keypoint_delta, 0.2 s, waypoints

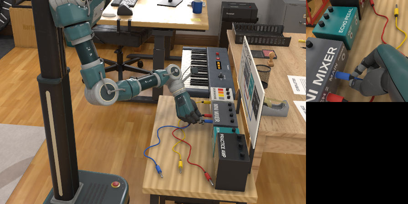R 211 795 1278, 66 75 8, -12 21 -97, 0, tips 14 39 125, 16 55 126, 6 44 65, -10 42 58, -22 41 52. Base. Camera 832, 1 49 87, 100 -2 0

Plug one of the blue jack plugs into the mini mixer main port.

R496497501501498511498503488t501488499i498512499m500499505r500498508l501498507
